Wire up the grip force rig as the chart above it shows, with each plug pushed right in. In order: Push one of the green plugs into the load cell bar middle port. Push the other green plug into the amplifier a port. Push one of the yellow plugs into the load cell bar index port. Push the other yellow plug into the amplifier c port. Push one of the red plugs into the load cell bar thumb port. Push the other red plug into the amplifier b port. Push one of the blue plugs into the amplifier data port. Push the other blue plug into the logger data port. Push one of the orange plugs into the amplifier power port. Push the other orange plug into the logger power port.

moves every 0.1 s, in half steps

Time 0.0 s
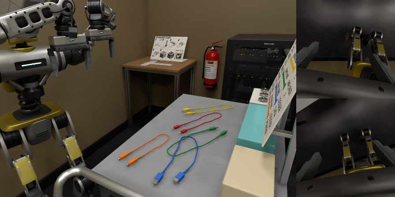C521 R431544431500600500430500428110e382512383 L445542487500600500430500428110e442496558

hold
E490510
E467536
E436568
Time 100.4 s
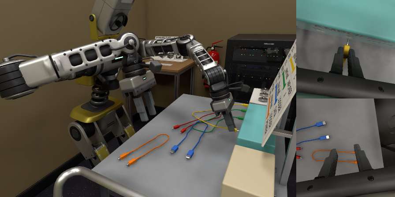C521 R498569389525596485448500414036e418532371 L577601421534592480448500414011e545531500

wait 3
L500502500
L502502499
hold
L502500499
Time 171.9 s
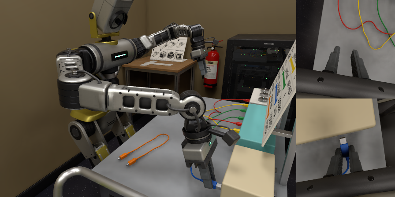C521 R536601354524596485448500414015e452542375 L570569508525596486449501414025e539520585

hold
R502502499
R502500499
R503500498
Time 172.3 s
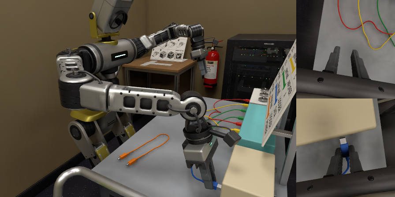C521 R537601354524596485448500414015e453542376 L570569508525596486449501414025e539520585

hold
R501500497
R501500497
R503500498
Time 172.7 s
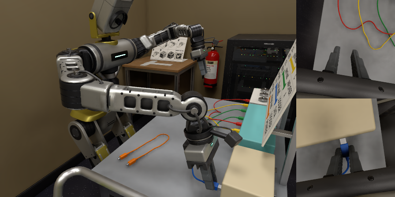C521 R537601353524596485448500414015e453542376 L570569508525596486449501414025e539520585

hold
hold
R502500499
R503500498
R503500498
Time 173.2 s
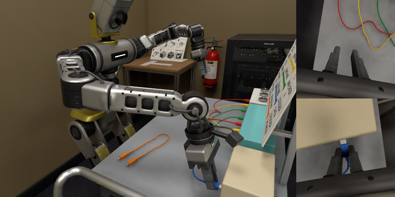C521 R538601353524596485448500414015e454542376 L570569508525596486449501414025e539520585

R503500498
R505500497
hold
R505500497
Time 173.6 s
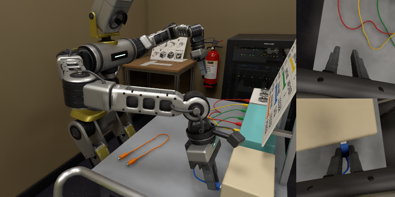C521 R538601353524596485448500414015e455542377 L570569508525596486449501414025e539520585

hold
hold
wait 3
R503500498
R504500495
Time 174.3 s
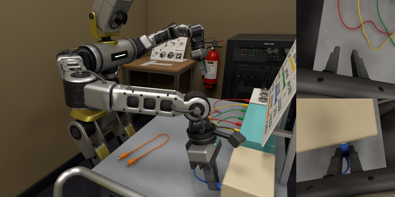C521 R538601353524596485448500414015e455542377 L570569508525596486449501414025e539520585

hold
R504500495
R507500496
hold
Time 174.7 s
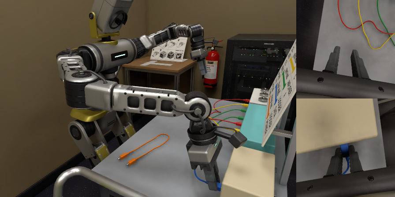C521 R539601353524596486448500414015e456542377 L570569508525596486449501414025e539520585

R506500494
R508502493
hold
R509502492
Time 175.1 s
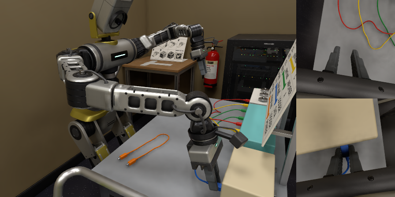C521 R539601353523596486448500414015e456542377 L570569508525596486449501414025e539520585

hold
R509502492
R509502492
hold
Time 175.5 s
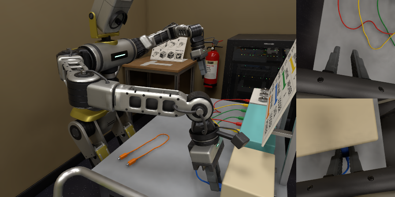C521 R540601352523596486448500414015e457542378 L570569508525596486449501414025e539520585

hold
hold
R502502496
R499500498
hold
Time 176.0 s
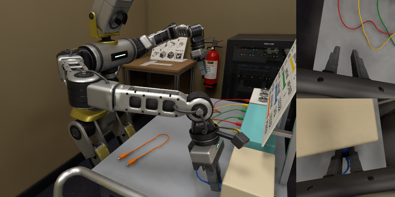C521 R540601352524596485448500414015e457542377 L570569508525596486449501414025e539520585

R497502499e496492498
R496500500
R494500501
hold
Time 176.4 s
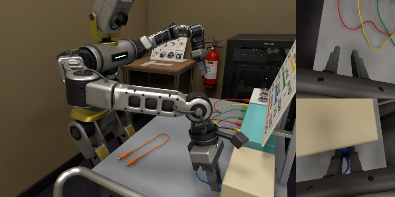C521 R540601352525596485448500414015e456541377 L571569507525596486449500414025e539521585

hold
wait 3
R496500500
R497500499501500502515
R497500499501500502514
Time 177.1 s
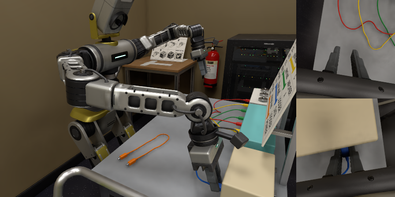C521 R540601352525596485449500414029e456541377 L570569508525596486449501414025e539521585

hold
hold
hold
hold
hold
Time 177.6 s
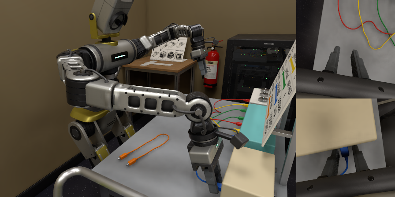C521 R539601352524596485448500414029e456541377 L570569508525596486449501414025e539521585

R498490501
R493476504
R489462505500502500500
R484456508500504500500
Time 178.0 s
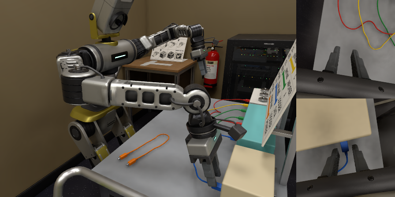C521 R538595353524596485448500415029e454539376 L570569508525596486449501414025e539521585

R474462511500514500500
R466474518503524501500
R462488523503530501500
R461500524503534501500
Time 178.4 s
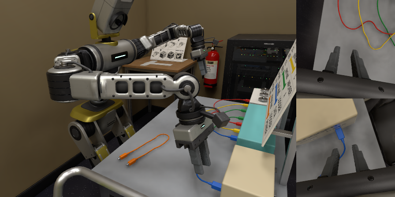C521 R530590357521596482433501426029e448536374 L570569508525596486449500414025e539521585

R463504525503536501500
R463504525503534501500
R463504525503534501500e478492495
R464506522503534501500
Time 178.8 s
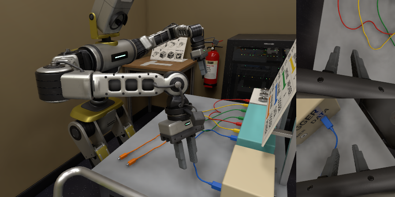C521 R522591362516596478416502446029e442536372 L570569508525596486449501414025e539521585

R465506523503534501500
R462506523504534502500
R463504525503534501500
R465504523503536501500
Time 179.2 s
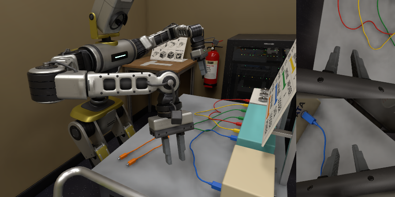C521 R514592367510597477405503470029e438536371 L570569508525596486449501414025e539521585

R465504523503536501500
R465504523503534501500
R463504525503534501500
R463504525503534501500
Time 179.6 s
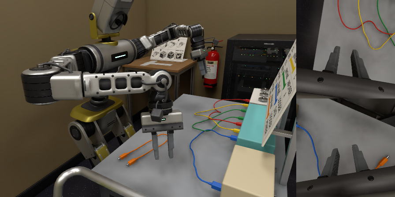C521 R507593373504597477400503496029e434536371 L570569508525596486449501414025e539521585

R462504523503534501500e486494499
R465502523503534501500
R465500523503534501500
R465502523503534501500
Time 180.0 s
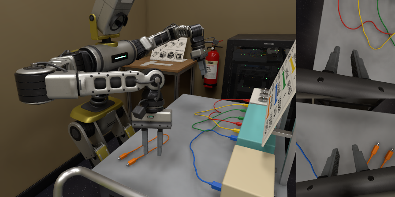C521 R499594378498598478402502522029e431536370 L570569508525596486449500414025e539522585

R462504526504534502500
R462502526504534502500
R462502526503534501500
R463504527503534501500
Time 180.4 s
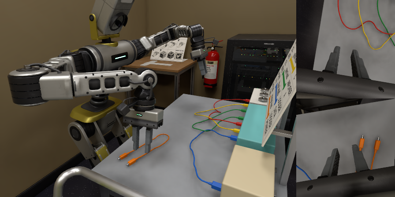C521 R491594383492598482410501543029e427537370 L570569508525596486449501414025e539522585

R464506526503536501500
R468508524503534501500
R472526519501528502500
R478544513501520502500
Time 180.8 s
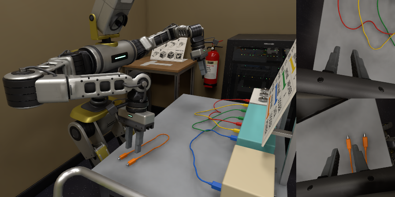C521 R484598388487598485424500565029e424538370 L570569508525596486449501414025e539522585

R488550507
R496544500500502500500e500506500
R500532500
R500522500
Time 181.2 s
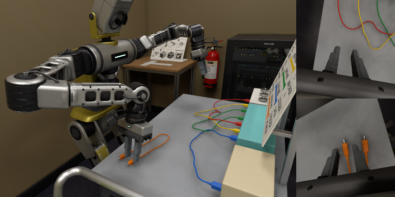C521 R483607389487598486426499567029e424540370 L570569508525596486449501414025e539521585

R500514500
hold
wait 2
R501500502
R501502502
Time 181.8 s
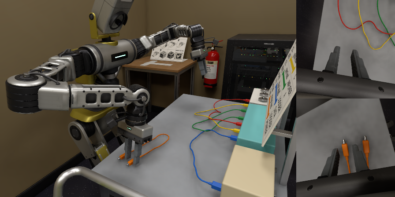C521 R483608389487598486426500567029e424541370 L570569508525596486449501414025e539521585

R501504502
R501506502
R502506503
R502506503
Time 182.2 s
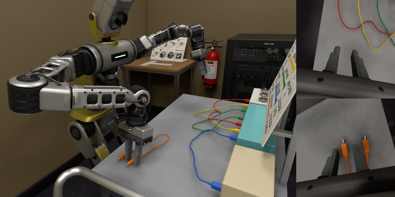C521 R483609389487598486426500567029e425541370 L570569508525596486449501414025e539521585

hold
hold
hold
R500500500500500500471
hold
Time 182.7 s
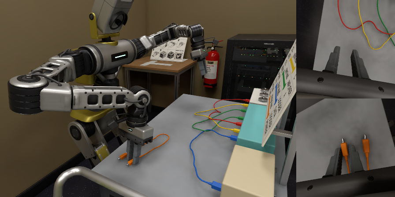C521 R483610389487598486426500567011e425542370 L570569508525596486449501414025e539521585

hold
hold
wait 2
R500490500
R500480500
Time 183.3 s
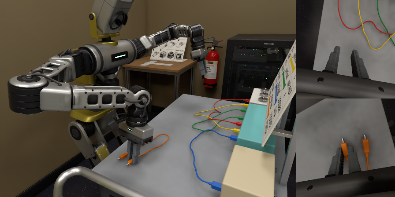C521 R483609389487598486426500567011e425541370 L570569508525596486449501414025e539521585

R503468501500498500500
R507462503500492500500
R520468509500482500500
R532480514500474500500
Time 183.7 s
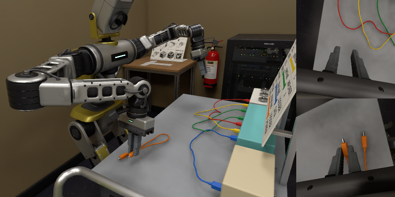C521 R485602390488598485421500562011e426539370 L570569508525596486449501414025e539521585

R535488516500470500500
R535492516500470500500
R535492516500470500500
R535492516500470500500
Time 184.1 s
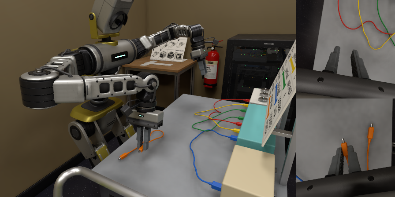C521 R493600394491598483409499542011e434539371 L570569508525596486449501414025e539521585

R534492514502470499500
R534494514501470497500e526490505
R533494515499470498500
R533494515500468500500
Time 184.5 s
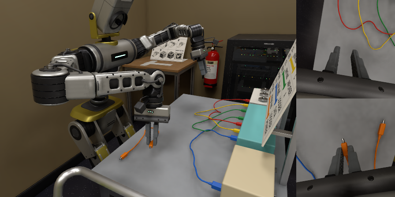C521 R500598397496598481402500521011e440537372 L570569508525596486449501414025e539521585

R533494515500468500500
R534494517500470500500
R535492516500470500500
R537494515500470500500
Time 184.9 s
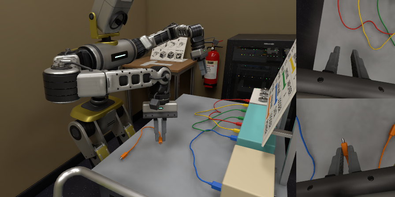C521 R508597401500598481400500497011e446537373 L570569508525596486449501414025e539521585

R538496512500470500500
R541498510500470500500
R547500504500470500500
R551502499500470500500
